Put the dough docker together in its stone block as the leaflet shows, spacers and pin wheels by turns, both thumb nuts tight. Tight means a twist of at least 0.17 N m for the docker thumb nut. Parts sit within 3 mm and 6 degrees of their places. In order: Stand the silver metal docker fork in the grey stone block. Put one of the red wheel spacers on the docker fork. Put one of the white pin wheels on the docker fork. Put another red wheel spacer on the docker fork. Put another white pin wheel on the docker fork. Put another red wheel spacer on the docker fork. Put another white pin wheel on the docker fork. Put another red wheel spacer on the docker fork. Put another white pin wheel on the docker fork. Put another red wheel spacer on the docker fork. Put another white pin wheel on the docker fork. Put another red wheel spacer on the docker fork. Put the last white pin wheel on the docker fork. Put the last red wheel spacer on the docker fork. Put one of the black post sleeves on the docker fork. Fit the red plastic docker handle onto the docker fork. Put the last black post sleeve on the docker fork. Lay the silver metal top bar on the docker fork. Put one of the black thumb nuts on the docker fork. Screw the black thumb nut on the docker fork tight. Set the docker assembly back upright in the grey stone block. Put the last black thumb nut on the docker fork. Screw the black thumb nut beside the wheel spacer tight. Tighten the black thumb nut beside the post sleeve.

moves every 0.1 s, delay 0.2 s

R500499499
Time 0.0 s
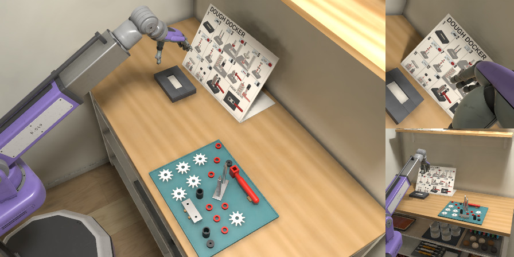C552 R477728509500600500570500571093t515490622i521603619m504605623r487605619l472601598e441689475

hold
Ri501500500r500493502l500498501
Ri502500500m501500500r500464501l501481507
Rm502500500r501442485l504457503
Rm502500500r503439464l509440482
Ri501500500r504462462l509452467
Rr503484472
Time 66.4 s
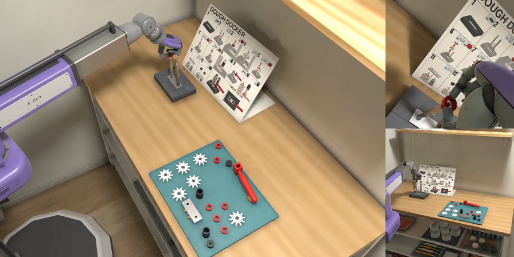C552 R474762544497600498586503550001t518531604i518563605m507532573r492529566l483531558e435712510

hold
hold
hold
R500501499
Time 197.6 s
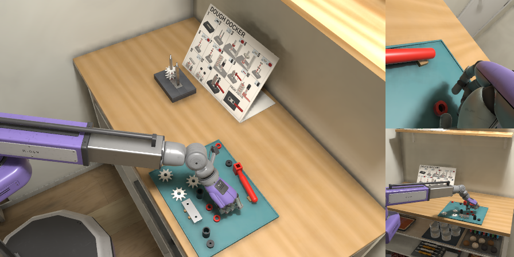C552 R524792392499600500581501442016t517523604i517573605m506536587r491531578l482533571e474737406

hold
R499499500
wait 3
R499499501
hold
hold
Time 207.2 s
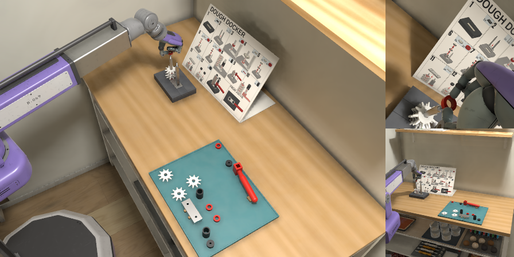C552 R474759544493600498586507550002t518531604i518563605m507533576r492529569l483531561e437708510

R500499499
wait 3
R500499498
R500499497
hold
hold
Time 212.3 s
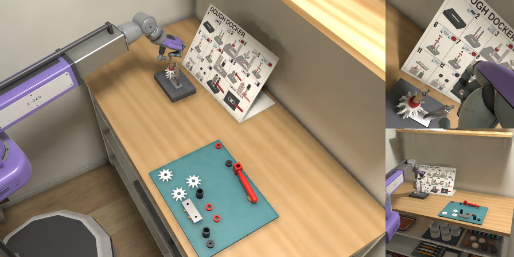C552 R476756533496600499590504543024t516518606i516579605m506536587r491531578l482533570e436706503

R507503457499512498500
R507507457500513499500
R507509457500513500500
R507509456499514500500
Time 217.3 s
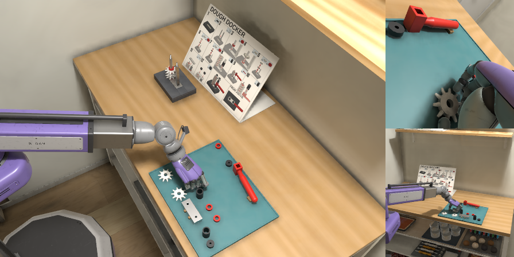C552 R497797417499600500576500435024t516518606i516579605m506536587r491531578l482533570e449741429

R500502499
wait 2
Rt501503499i501497500
Rt501504498i501495500
Rt501504498
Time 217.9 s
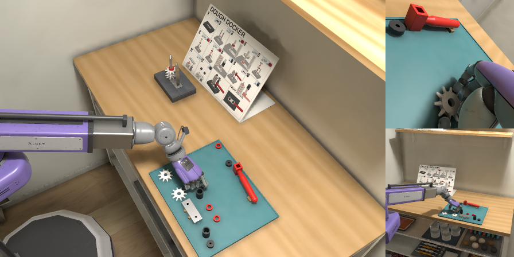C552 R497797417499600500576501435024t516518606i516579605m506536587r491531578l482533570e449742429

Rt500504499i500495501
Rt500505499
Ri500495500
Rt501504500
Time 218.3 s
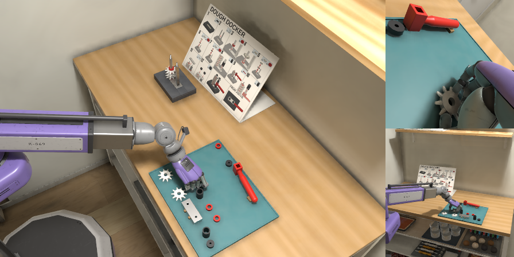C552 R497797416500600500576500435018t517523604i517575605m506536587r491531578l482533570e449742428

Ri501495500
hold
hold
Rt500504499i500495500
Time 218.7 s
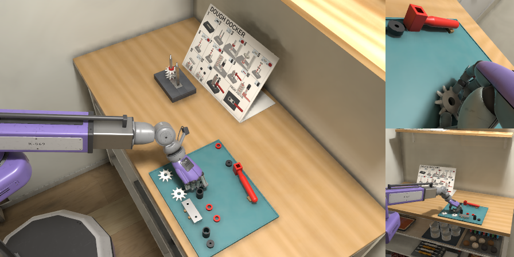C552 R497797416500600500576500435016t517524605i517574605m506536587r491531578l482533570e449742429

Rt500499499
hold
Ri501494499
hold
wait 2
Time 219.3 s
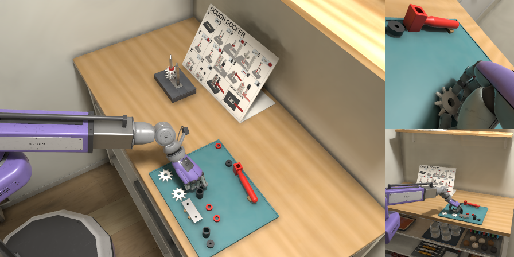C552 R497797416500600500576500435017t517522605i517573606m506536587r491531578l482533570e449742429

hold
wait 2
R499498500i500499500
R499494500t500503499i500497499m500499498r500499497l501499499
R499491501m500499496r500499496l501499497
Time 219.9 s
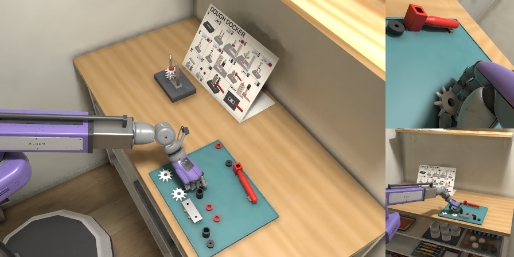C552 R497797416500600500576500435017t517522605i517572605m506536587r491531578l482533570e449742429

R499489502m500498496r500499496l501499496
R499487504m500498496r500499496
R499484505m500499496r500499496l501500497
R498482506
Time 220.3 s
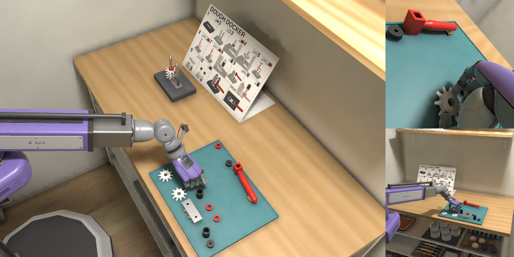C552 R497794417500600500576500435016t517523604i517572605m506534583r491530575l482531566e449739429

R498480508
R497482511500498500500t500503499m500500498r500500497
R497484515500495500500
R496489521500491500500
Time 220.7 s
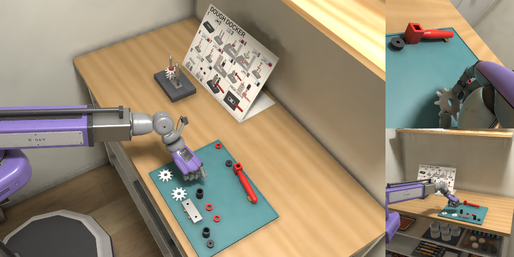C552 R496787420500600500576500435015t517523604i517572605m506534580r491529572l482531564e448734431

R494492527500488500500
R492493530500486499500
R492493530500486499500
R493493531500485500500
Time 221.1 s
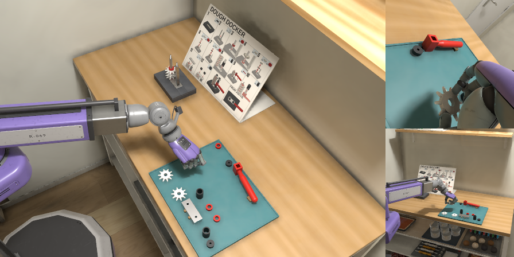C552 R494782429500600499584500445015t517523604i517572605m506534578r492530571l482531563e445730435

R493493531500485500500
R493493532500485499500
R492493531500485499500
R492493532500485500500
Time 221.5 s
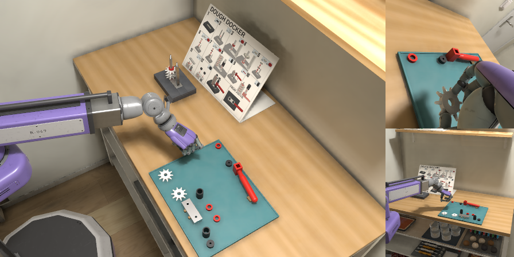C552 R491780442501600498593499464015t517523604i517572605m506534578r492530571l482531563e440728441

R492493530500485500500
R493493531500485500500
R493493531500485500500
R493493532500485500500
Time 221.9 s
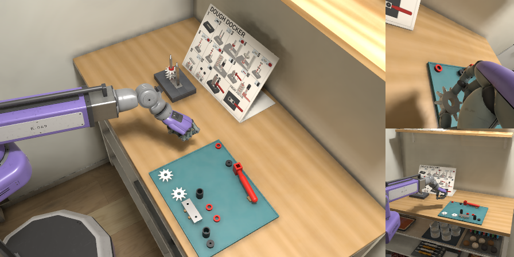C552 R488777455502600498599498485015t517523604i517572605m506534578r492530571l482531563e435726447

R492492532500485499500
R492492532500485499500
R492492532500485500500
R493492531500485500500
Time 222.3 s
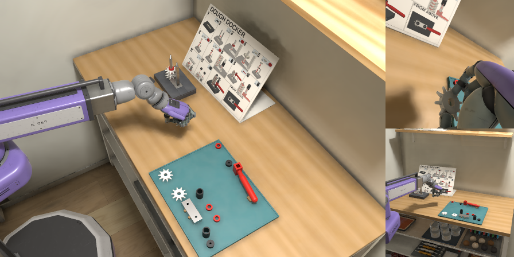C552 R485774468503600497600497506015t517523604i517572605m506534578r492530571l482531563e433723453

R493492529501485500500
R493492529501485500500
R493493530500486500500
R493494527500487500500
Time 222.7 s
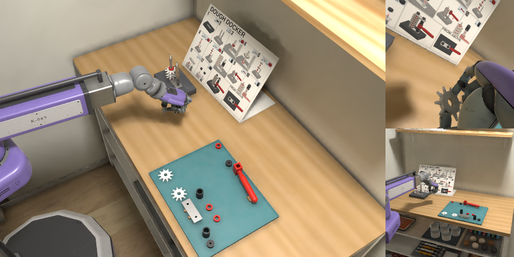C552 R481771481504600497596497527015t517523604i517572605m506534578r492530571l482531563e431721459

R494495524500489500500
R495495519501490500500
R496495516501492500500
R497496513500494500500
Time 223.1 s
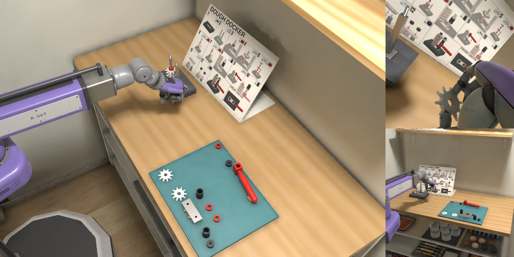C552 R479769492504600497590497543015t517523604i517572605m506534578r492530571l482531563e431719465

R498497510500495500500
R499498505
hold
hold
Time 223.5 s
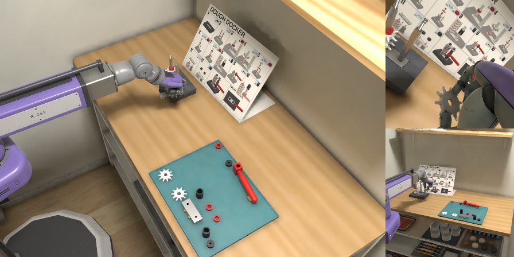C552 R478768497504600498586497550015t517523604i517572605m506534578r492530571l482531563e431718468

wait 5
R498497504
R497494509
R496491514
R495489518
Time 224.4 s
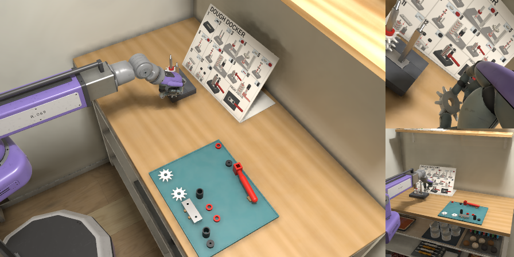C552 R477768497504600498586497551015t517523604i517572605m506534578r492530571l482531563e431718468

R494488522
R495486526
R495485529
R494485530
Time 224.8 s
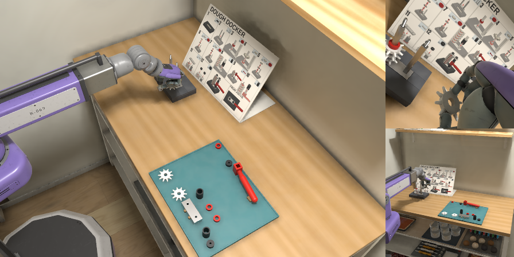C552 R475764505504600498586497551015t517523604i517572605m506534578r492530571l482531563e430715474

R494487529
R496490527
R498495525
R500498525
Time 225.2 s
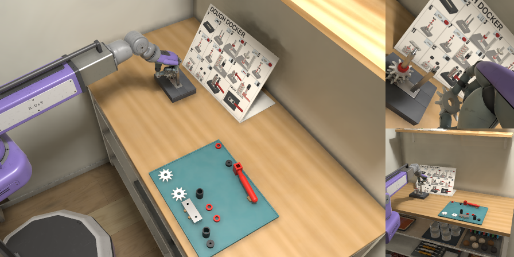C552 R473758517504600498586497551015t517523604i517572605m506534578r492530571l482531563e429710485

R502500526
R503500526
R503500526
R502500525
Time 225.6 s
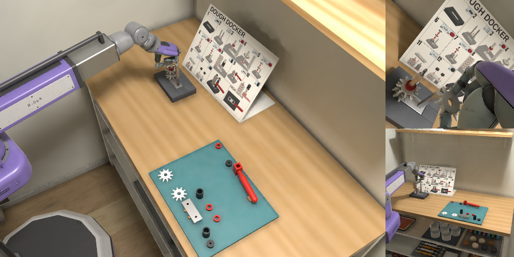C552 R473757528504600498586498551015t517523604i517572605m506534578r492530571l482531563e429709495

R502500523
R501500519
R501501515
R501501510
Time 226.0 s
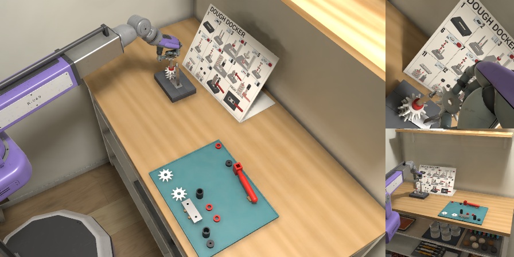C552 R474758538504600497586498551015t517523604i517572605m506534578r492530571l482531563e431709505

R500503505
R499504501
hold
R500500499
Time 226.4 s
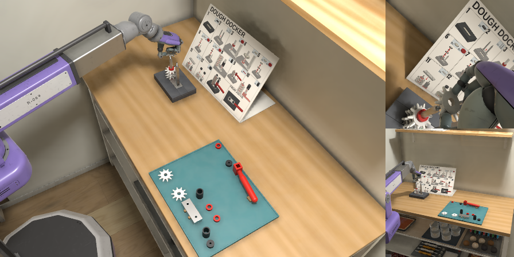C552 R474759543504600498586497551015t517523604i517572605m506534578r492530571l482531563e432710509

hold
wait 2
R498502499
R497504498
R498506498
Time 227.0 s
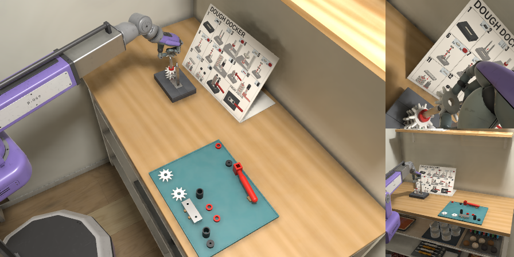C552 R474760544504600498586497551015t517523604i517572605m506534578r492530571l482531563e432711509

R499508499
R500509499
R500507499
R500505498
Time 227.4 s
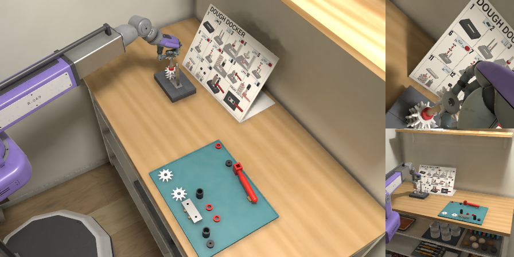C552 R473762543504600498586497551015t517523604i517572605m506534578r492530571l482531563e431713509

R499504499
R500505499
R500505499
hold
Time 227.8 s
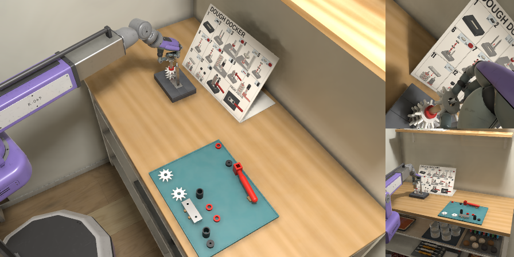C552 R474765543504600498586497551015t517523604i517572605m506534578r492530571l482531563e431716509

hold
hold
Rt500502500m500500501r500500499l501500501
Rt500499501i500501500m500501503r500501502l500501502
Rt499495502i499505500m500501506r500501503l500501504
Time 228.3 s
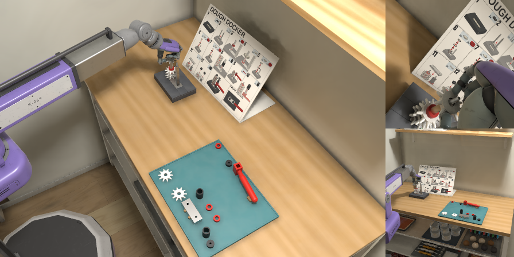C552 R474767543504600498586497551015t517523604i517572605m506534578r492530571l482531563e431717509

Rt499494502i499507500m500501506r500501503l499501504
Rm500501505r500501503
Rm500502503r500501503l500501502
Rr500500503l501500504
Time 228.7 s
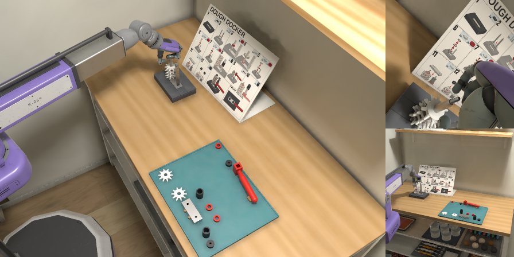C552 R474767543504600498586497551021t517519606i516576605m506535583r492531574l482532566e431717509

Rm500501501
hold
hold
R499490499t500503499i500497500
R499481499t501505498i501495500
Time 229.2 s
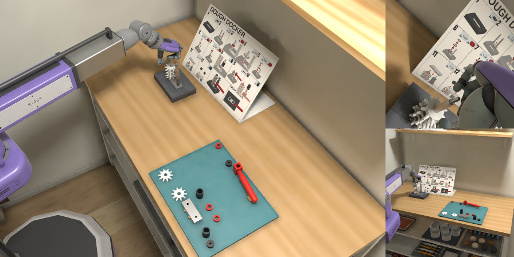C552 R474767543504600498586497551026t516517607i516579605m506536587r492531578l482532570e431717509

R499476498i501495500
R501475495500502500500i500498500
R503481483501507501500t500503499i500497499m500499498r500500498l500500499
R505488471501512501500t500501500i500498500m500500501r500500499l500501500
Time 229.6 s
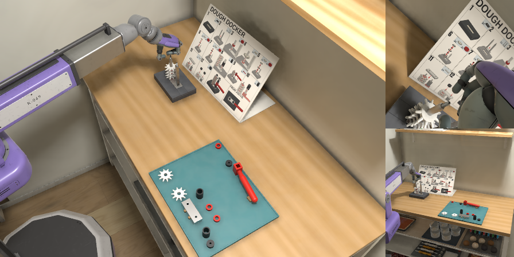C552 R473760543505600498586497550019t517521605i517575605m506536587r492531578l482532570e431712509

R507494461501516502500t500501500i500498500m499500500
R509496457501518502500t500502499i500497499m500499498r500499497l501500498
R510498455501519502500t500500499i500499500m500501500r499500500l500500501
R510500454501519502500
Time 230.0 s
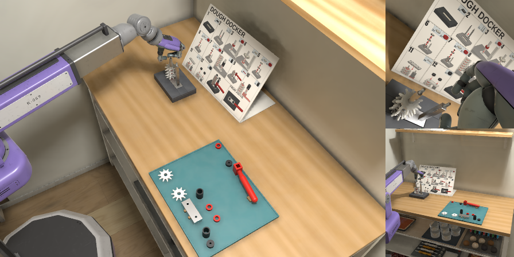C552 R476756531502600499594499534016t517523605i517573605m506536586r492531578l482533570e431708503

R510504454500519501500t500499500m500501502
R510506455500520500500
R510508455499520500500
R509509454499520500500
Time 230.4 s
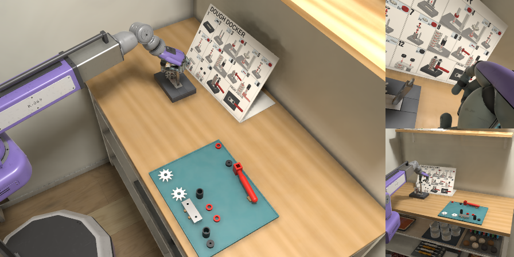C552 R480756513500600500600500508016t517523604i517572605m506536586r491531578l482532570e433708492

R509509454499519500500
R509509454500519500500
R510508455500519500500
R510508454499520500500
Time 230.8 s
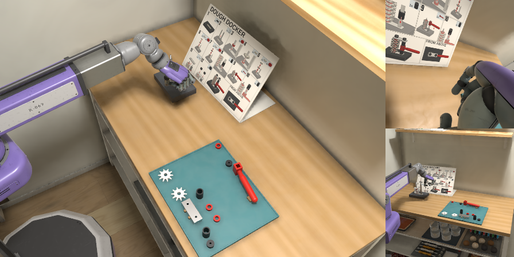C552 R485760495500600500598500481016t517523604i517572605m506536587r491531578l482532570e435711483

R511508454499520500500
R511508453499520500500
R510507454499519500500
R510507455499519500500
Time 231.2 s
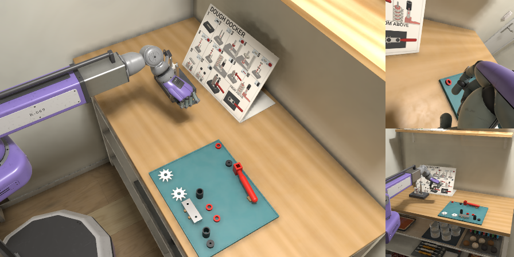C552 R489764477500600501589501455016t517523604i517572605m506536587r491531578l482532570e440713474

R510507456499519500500
R510508456499520500500
R509509456500520500500
R510509454500520500500
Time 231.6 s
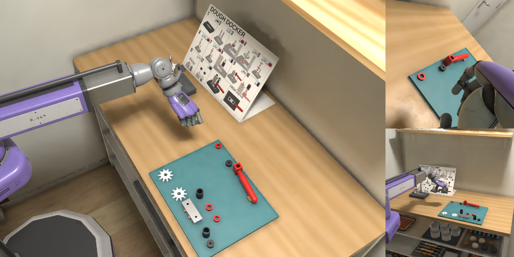C552 R494767459500600500574501433016t517523604i517572605m506536587r491531578l482532570e447716465

R510508454499519500500
R510507454499519500500
R510507455499519500500
R511507456499519500500
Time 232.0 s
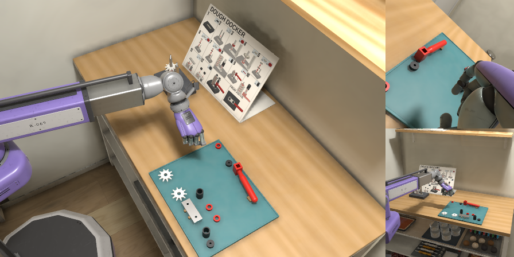C552 R498771440500600501552501415016t517523604i517572605m506536587r491531578l482532570e455719455

R512508456499519500500
R511508456500519500500
R510508455500519500500
R509508454499519500500
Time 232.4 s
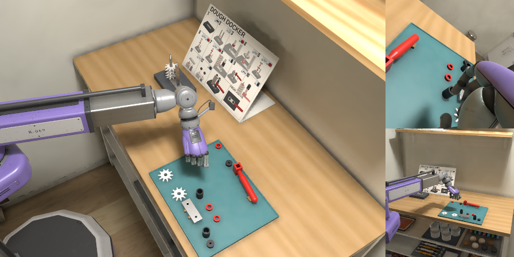C552 R503774422500600500528501404016t517523604i517572605m506536587r491531578l482532570e466722444

R508508455499519500500
R508508457500518500500
R507512464500513500500
R505516472499507500500
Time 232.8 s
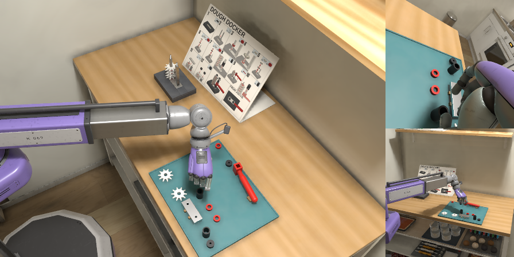C552 R507777404500600501501501400016t517523604i517572605m506536587r491531578l482532570e477725430

R503519480
R501520483
R501519489500500500500
R501518494
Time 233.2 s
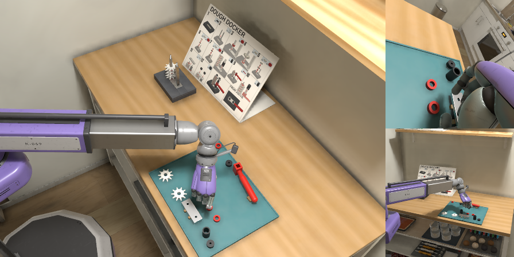C552 R510785393500600500492500400016t517523604i517572605m506536587r491531578l482532570e483731420

R500516498
R499514500
R499508500
hold
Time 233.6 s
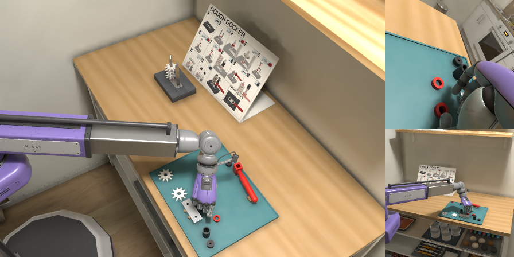C552 R510792391500600500492500400016t517523604i517572605m506536587r491531578l482532570e484738418

hold
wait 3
R499499501
hold
hold
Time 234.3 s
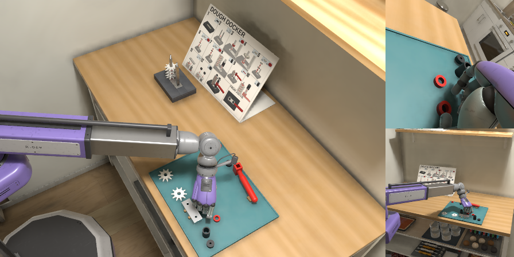C552 R510794391500600500492500400016t517523604i517572605m506536587r491531578l482532570e484740418

hold
R499501501
R499504502
R499506502
R499506501
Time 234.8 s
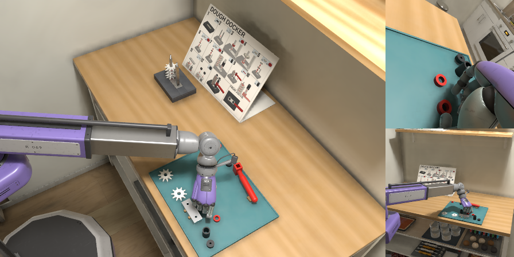C552 R510794391500600500492500400016t517523604i517572605m506536587r491531578l482532570e484740418

R500506500
R500505500
hold
R499500500
